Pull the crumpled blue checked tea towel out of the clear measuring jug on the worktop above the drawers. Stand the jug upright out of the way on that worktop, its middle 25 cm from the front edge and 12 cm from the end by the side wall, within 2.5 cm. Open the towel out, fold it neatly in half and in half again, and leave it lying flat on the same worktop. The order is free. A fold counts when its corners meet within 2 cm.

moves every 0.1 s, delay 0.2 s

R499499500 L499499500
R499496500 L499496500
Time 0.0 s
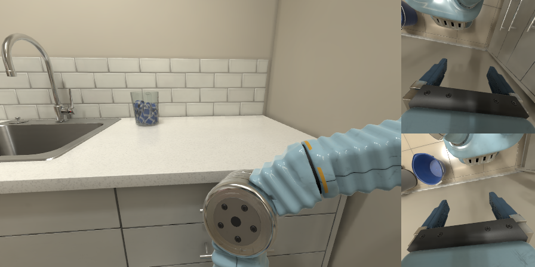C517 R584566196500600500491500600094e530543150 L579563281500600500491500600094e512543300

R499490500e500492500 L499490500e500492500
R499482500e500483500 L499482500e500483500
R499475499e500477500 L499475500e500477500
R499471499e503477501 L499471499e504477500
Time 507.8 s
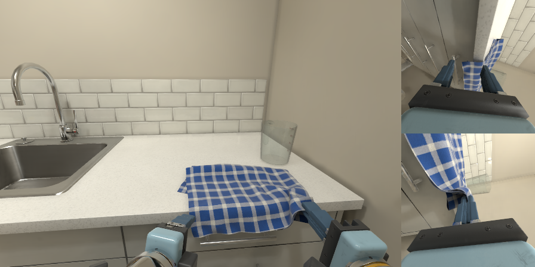C517 R556565326495497600500400497003e589573193 L490577318523545586511411543062e430613283

Le501499503
hold
L500498499
hold
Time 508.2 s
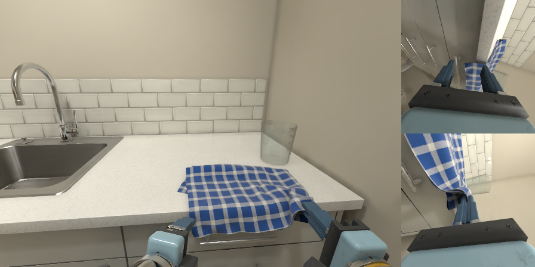C517 R556565326495497600500400497003e589573193 L490578318523545586512411544062e430613285

hold
hold
L501499499
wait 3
L501498500500500500504
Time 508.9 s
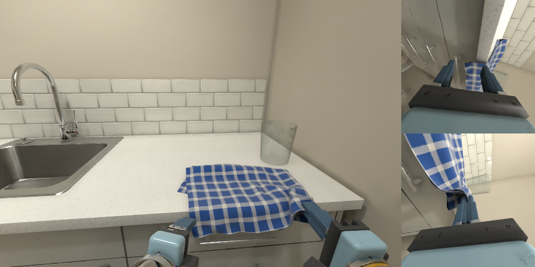C517 R556565326495497600500400497003e589573194 L490578318523545586512411544062e430613285

L503498501500500500514
L506497504
L509496505501500500510
L510496507
L510497507500500500506
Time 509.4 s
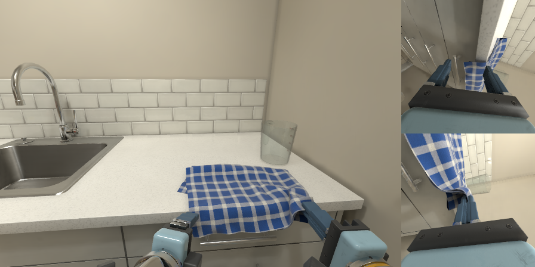C517 R556565326495497600500400497003e589573193 L492578319523545586512411544086e430611286

L509497508
L508497510
L506497512
L505498514
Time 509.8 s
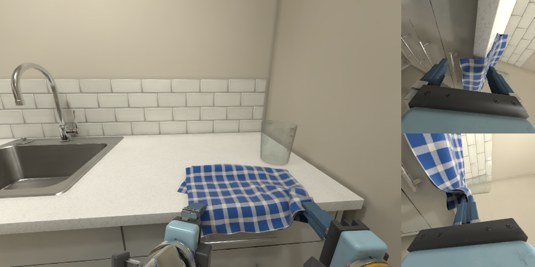C517 R556565326495497600500400497003e589573193 L496577323523546586512411544092e431609288

L504498515
L504498514
L503496509
L501494504
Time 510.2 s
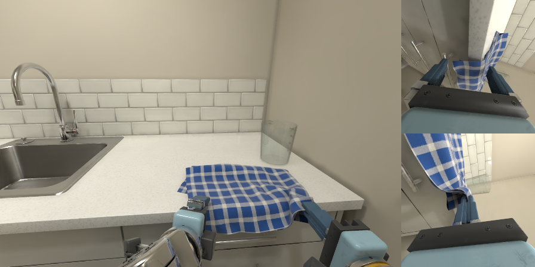C517 R556565326495497600500400497003e589573193 L498577329523546586512411544092e432608292

L499493499
L499492496e499495489
L498491493e498495482
L498490491e498495482
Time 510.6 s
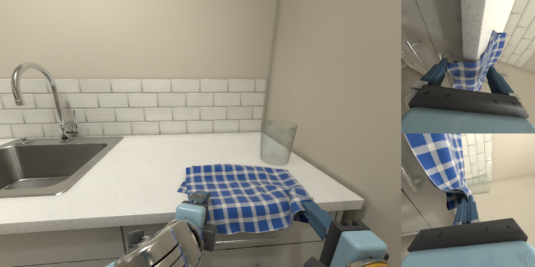C517 R556565326495497600500400497003e589573193 L498575330523546586512411544092e432606291

L497490491e499495488
L498490491500500500495
L498491492
L498491492500500500490
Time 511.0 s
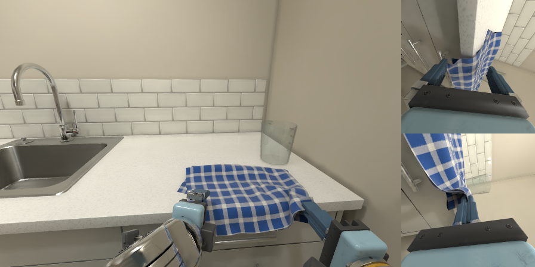C517 R556565326495497600500400497003e589573194 L497572327523545586512411544087e432604285

L498491492
L498493492500500499487
L498494493
L498495493501500500486
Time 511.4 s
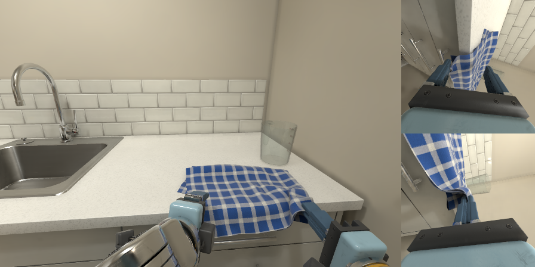C517 R556565326495497600500400497003e589573194 L497569324523546586511411544064e432602283

L498496493
L498497494500500500485
L499497495
L499497495500500500487
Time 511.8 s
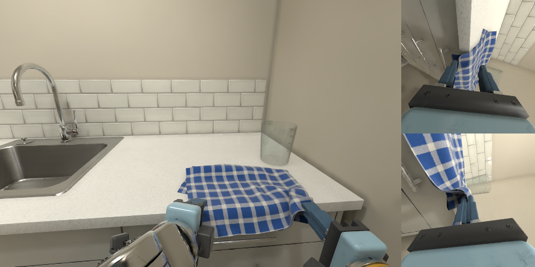C517 R556565326495497600500400497003e589573194 L496568322523545586511411544036e432602282

L499498496
L499500496500500500490
L499501497
L499502497500500500494
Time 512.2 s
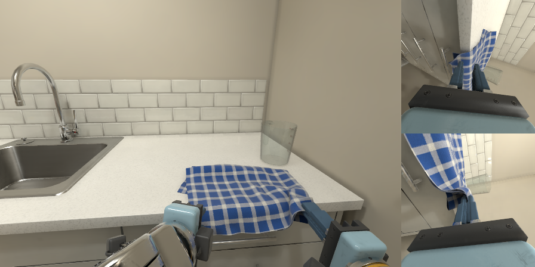C517 R556565326495497600500400497003e589573194 L496568320523545586511411544013e432602281

L499502497
L499503497500500500495
L499502497
L500501497
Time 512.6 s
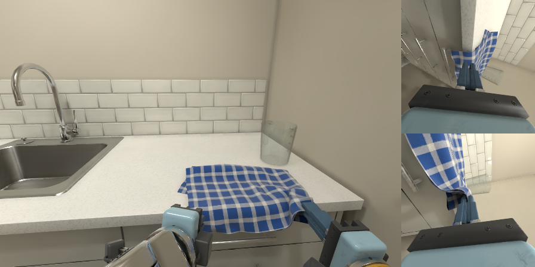C517 R556565326495497600500400497003e589573194 L495569320523545586511411544000e432603281

L500500498
hold
hold
hold
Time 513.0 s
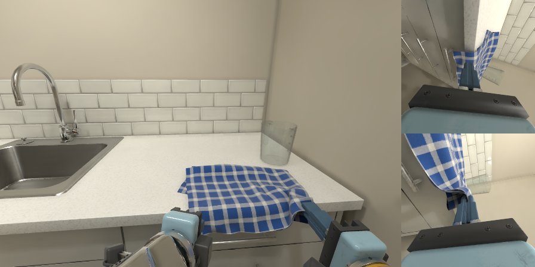C517 R556565326495497600500400497003e589573194 L495570319523545586511411544000e431603281

hold
hold
hold
hold
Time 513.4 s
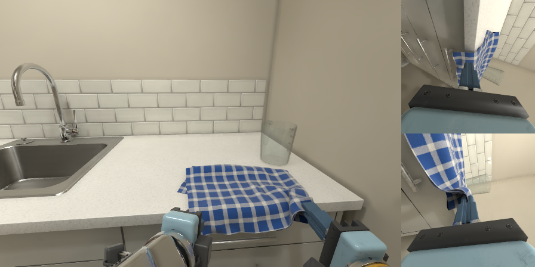C517 R556565326495497600500400497003e589573194 L495570319523545586511411544000e431603281

hold
hold
hold
hold
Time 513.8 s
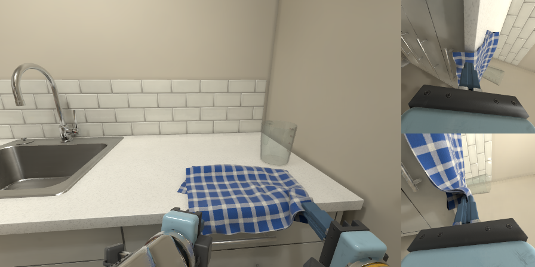C517 R556565326495497600500400497003e589573194 L495570319523545586511411544000e431603281

hold
hold
L500499499501499500510
L500500500502498500524
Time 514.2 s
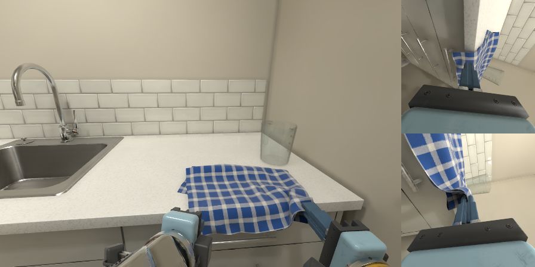C517 R556565326495497600500400497003e589573194 L495570319523545586511411544000e431603281

L500501500504497499500
L500502500505497499524
L500503500505497499500
L501504501505497499522
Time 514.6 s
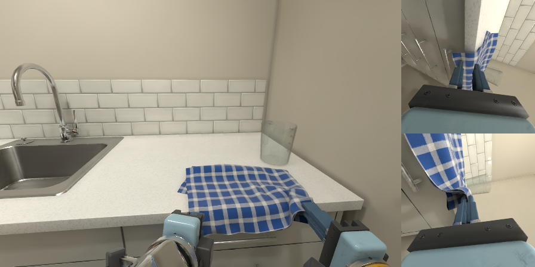C517 R556565326495497600500400497003e589573194 L496571320520541589509409540038e431605280

L501504501505498499500
L500505502505499499523
L500505502505499498500
L500506503505500499519
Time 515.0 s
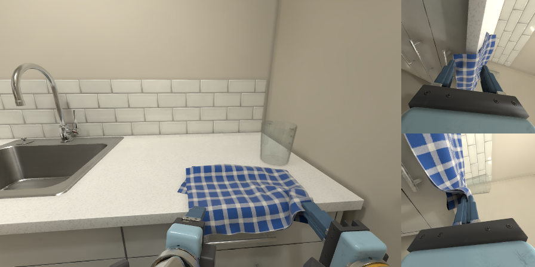C517 R556565326495497600500400497003e589573194 L496573321518535592507406534073e430609279

L501505503505500499500e499512512
L501504504504500499500e500509518
L502503507e500506517
L502502509501500500500e501503513
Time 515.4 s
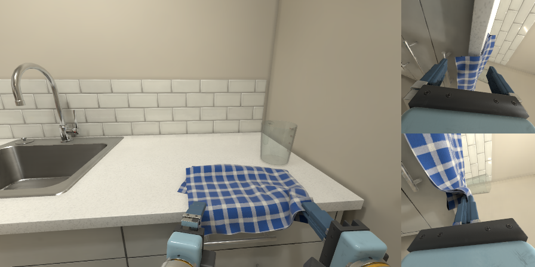C517 R556565326495497600500400497003e589573193 L496575322518528594505404528092e430613283

L502501509
L502500509
L501499509
L501499508
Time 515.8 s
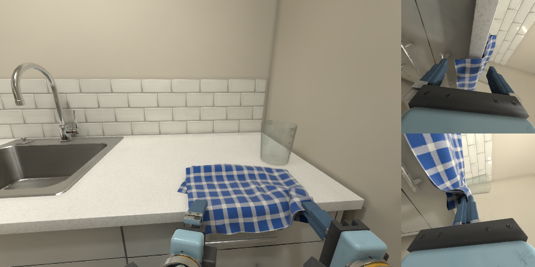C517 R556565326495497600500400497003e589573193 L497576326518527594505404527092e430614288

L501498507
L501496505
L501494503
L500492501
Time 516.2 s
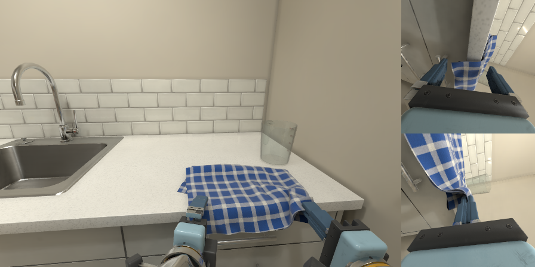C517 R556565326495497600500400497003e589573193 L498576329518528594505404527092e430614289

L499491500
L499491499
L500493499
L500495499
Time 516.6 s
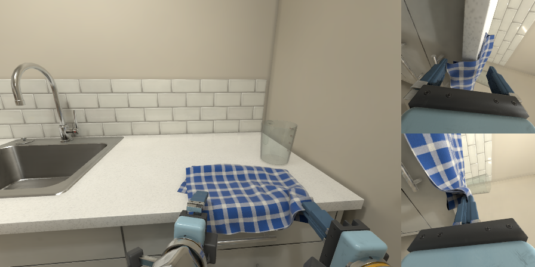C517 R556565326495497600500400497003e589573193 L498573330518528594505404527092e431612290

L500496499
hold
hold
hold
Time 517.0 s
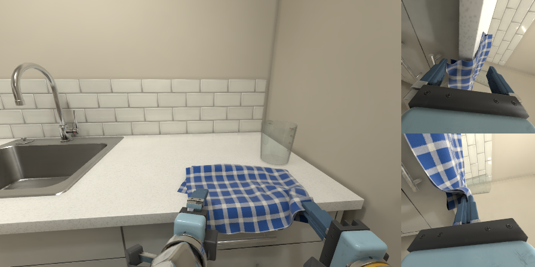C517 R556565326495497600500400497003e589573193 L498572330518527594505404527092e431610289

L499499498
L499498496
L499496494
L499495493
L499495493
L498494493
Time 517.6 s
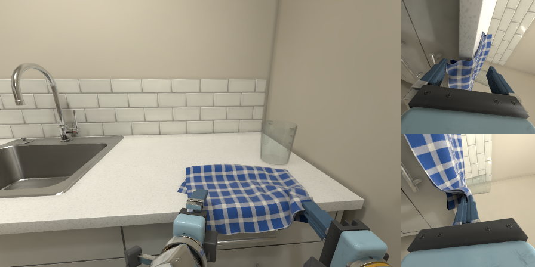C517 R556565326495497600500400497003e589573193 L497572329518527594505404527092e431610288

L498493492
L498492492500500500496
L499492493
L499492493500500500493
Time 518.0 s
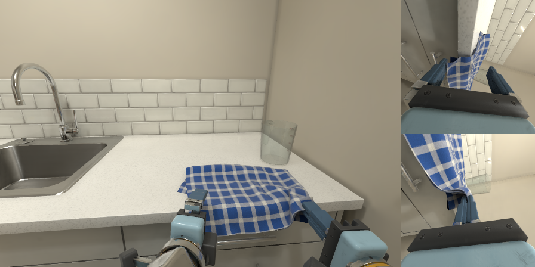C517 R556565326495497600500400497003e589573193 L497570326518527594505404527091e431608287

L499493493
L499493494500500500487
L499494494
L499495494500500500486
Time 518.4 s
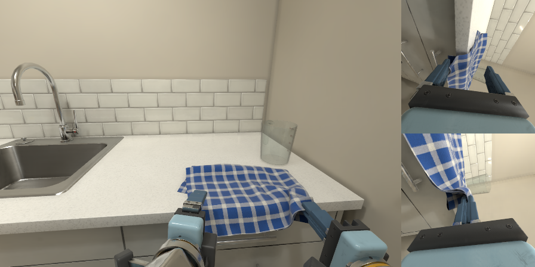C517 R556565326495497600500400497003e589573194 L496567323518528594505404527075e431606285

L499497494
L499497495501500500485
L499497496
L499498497500500500486
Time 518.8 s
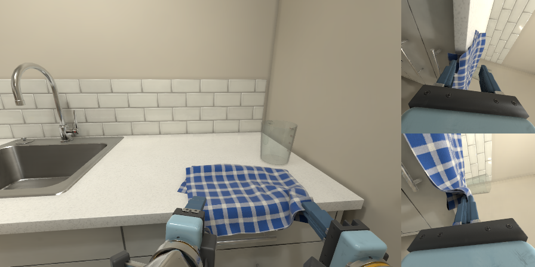C517 R556565326495497600500400497003e589573194 L496566321518528594505404527048e431605284

L499499497
L499500497500500500488
L499501497
L499502498500500500493
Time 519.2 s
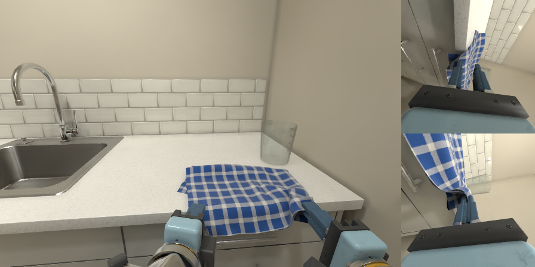C517 R556565326495497600500400497003e589573194 L496566321518528594505404527020e431605283

L500503498
L500504497500500500495
L500503497
L499502498
